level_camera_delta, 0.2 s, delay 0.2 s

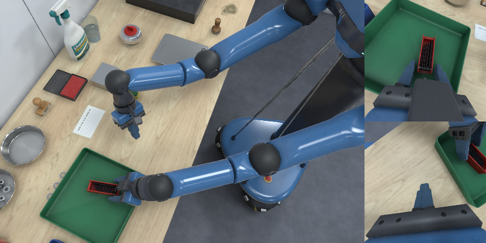R -128 891 388, 15 93 -33, -73 -12 -67, 0. L -183 944 205, -69 72 12, 17 0 99, 52. Camera 973, 4 90 44, 100 -4 0

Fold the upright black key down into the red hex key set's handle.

R500500500500500500540 L500495500500500500500
